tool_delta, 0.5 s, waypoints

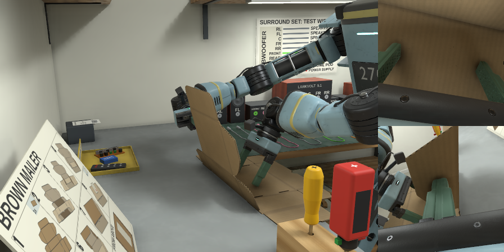R 31 260 1063, 31 11 -94, -95 13 -30, 0. L 159 392 974, -49 86 -16, -31 0 95, 110. Base. Camera 1230, -1 24 97, 100 3 0

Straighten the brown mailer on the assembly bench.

R497469499507498491501 L497499505500499500501 B500500500
